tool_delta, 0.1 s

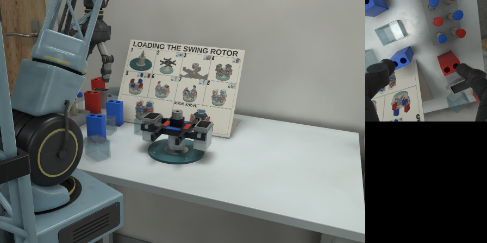R -286 335 1318, -4 100 -5, -74 0 67, 100, tips 0 -63 176, 30 125 157, 0 60 178, -30 122 159. Base. Camera 514, 1 36 93, 100 -3 0

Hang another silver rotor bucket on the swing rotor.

R479528503501506483501t500500500i500500500m500500501r500503497
